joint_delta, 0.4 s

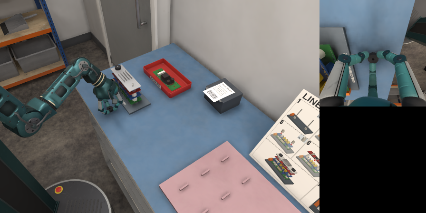R joints -59 6 97 -33 -80 -124, 322 292 16, 0 0 -100, -100 -5 0, 23, tips 0 -20 153, 17 10 153, -18 10 152. Torso joints 782. Base. Camera 544 -406 790, 0 67 -74, 100 -1 -1

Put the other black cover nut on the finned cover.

R521537583527420400484t500510495i486492492m513493493 B500500500
